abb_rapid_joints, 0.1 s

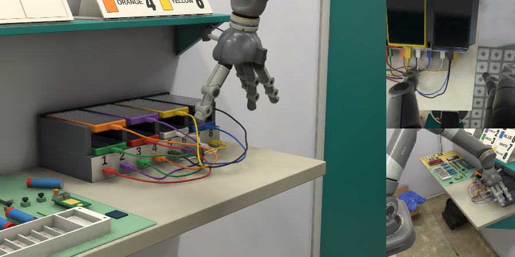R joints -38 40 -38 99 -135 -43 -97, 684 98 107, 25 -1 -97, 6 -100 3, 152, tips 0 -89 177, 30 120 161, 0 88 179, -30 125 156. Torso joints 780. Camera -204 1061 352, 70 -68 -22, -70 -72 -1
MoveAbsJ [-38.3,40.0,-37.6,98.9,-135.3,-43.4,-96.7], vmax, fine, tool0;
g_MoveTo 152.3;
Set_thumb [0.0,-89.1,177.2];
Set_index [30.3,120.3,160.9];
Set_middle [0.0,88.3,178.9];
Set_ring [-30.3,125.3,156.2];
Set_torso [780.5];

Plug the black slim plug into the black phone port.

MoveAbsJ [-44.3,34.5,-42.2,107.8,-137.7,-41.1,-92.2], vmax, fine, tool0;
Set_thumb [0.0,-96.1,174.2];
Set_index [30.3,123.5,157.7];
Set_middle [0.0,90.4,178.4];
Set_ring [-30.3,124.1,156.7];
